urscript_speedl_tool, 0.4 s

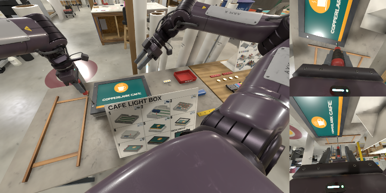R -32 275 438, -67 71 -23, 32 0 -95, 47. L -324 358 348, 4 100 0, 39 -1 -92, 29. Base. Head -32 50. Camera 1461, 0 77 63, 100 0 0

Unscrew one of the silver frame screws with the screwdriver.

speedl(in_tool([0.000, 0.000, 0.000, 0.00, 0.00, 0.00]), a=5) # right
rq_move(147) # right
speedl(in_tool([-0.025, -0.003, 0.007, 0.01, -0.08, 0.54]), a=5) # left
rq_move(254) # left
set_base([0.000, 0.000, 0.000])
set_head([0.00, 0.00])
